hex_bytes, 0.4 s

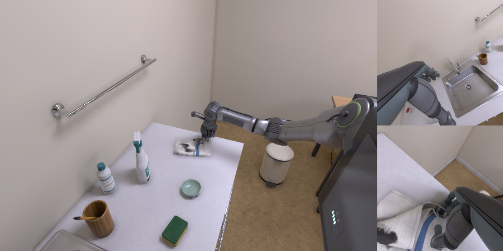R 73 809 926, -20 91 -37, 14 40 91, 28, tips 19 24 128, 19 87 129, 7 52 88, -12 49 75, -26 47 69. L -152 210 -89, 0 100 0, 93 0 -37, 114, tips 18 13 147, 25 -124 148, 5 -124 149, -15 -125 145, -33 -123 122. Camera 822, 0 59 81, 100 1 0

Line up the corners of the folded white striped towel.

8018127E47D08007F7C1B8008008008008008008008008008008008127FF7FE81A800800800800800800000800800800800800800800800800800800800800800800
